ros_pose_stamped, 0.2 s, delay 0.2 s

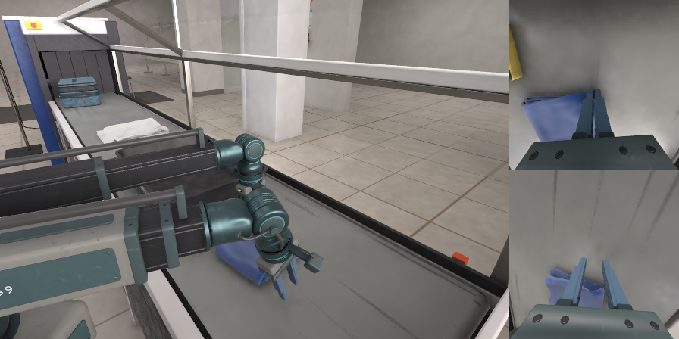R 320 -618 37, 26 -20 -94, -77 55 -33, 30. L 554 -507 24, -2 -3 -100, 80 -59 0, 2. Camera -139 -611 529, 90 13 -42, 13 -99 -1
right_pose: {position: {x: 0.3200, y: -0.6182, z: 0.0374}, orientation: {x: -0.448, y: 0.878, z: -0.149, w: 0.073}}
right_gripper: {position: 0.0297}
left_pose: {position: {x: 0.5543, y: -0.5072, z: 0.0243}, orientation: {x: 0.893, y: 0.450, z: -0.017, w: 0.010}}
left_gripper: {position: 0.0022}

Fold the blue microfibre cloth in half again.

left_pose: {position: {x: 0.5490, y: -0.5029, z: 0.0245}, orientation: {x: 0.893, y: 0.450, z: -0.017, w: 0.010}}
left_gripper: {position: 0.0000}
